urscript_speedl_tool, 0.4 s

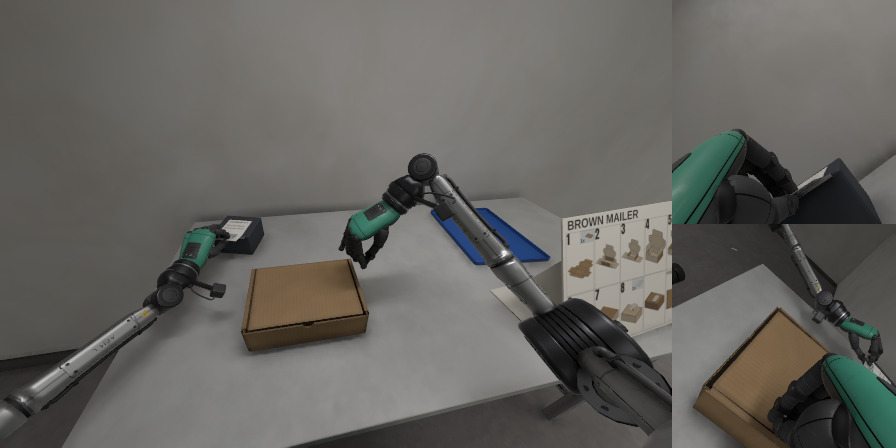R 72 345 362, 0 100 0, -97 0 -26, 0, tips 14 46 122, 22 50 126, 3 49 124, -12 51 122, -28 88 110. L -313 411 512, 7 52 85, -5 85 -52, 0, tips 15 -42 124, 20 -54 125, 4 -55 126, -13 -53 122, -28 -51 109. Base. Head -10 26. Camera 1294, 1 56 83, 100 -3 0

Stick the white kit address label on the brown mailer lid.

speedl(in_tool([0.000, 0.000, 0.000, 0.00, 0.00, 0.00]), a=5) # right
rq_move(255) # right
set_thumb([0.000, 0.000, 0.000]) # right
set_index([0.000, 0.000, 0.000]) # right
set_middle([0.000, 0.000, 0.000]) # right
set_ring([0.000, 0.000, 0.000]) # right
set_little([0.000, 0.000, 0.000]) # right
speedl(in_tool([-0.002, -0.054, -0.097, 0.00, 0.00, 0.00]), a=5) # left
rq_move(254) # left
set_thumb([0.000, 0.000, 0.000]) # left
set_index([0.000, 0.000, 0.000]) # left
set_middle([0.000, 0.000, 0.000]) # left
set_ring([0.000, 0.000, 0.000]) # left
set_little([0.000, 0.000, 0.000]) # left
set_base([0.000, 0.000, 0.001])
set_head([0.00, 0.00])
